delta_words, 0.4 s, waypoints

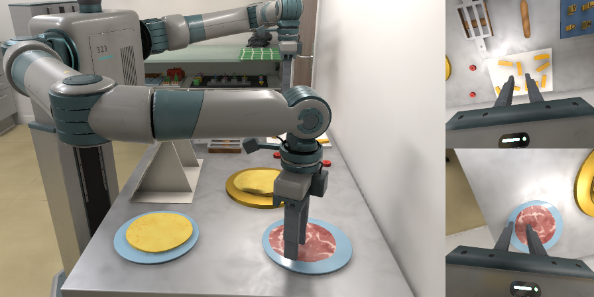R 124 446 559, 1 100 2, 46 -3 89, 36. L 200 335 1206, 0 100 0, 9 0 100, 31. Camera 478, -1 41 91, 100 2 0

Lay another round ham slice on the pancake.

R right 2 down 11 tipaway 0 L right 0
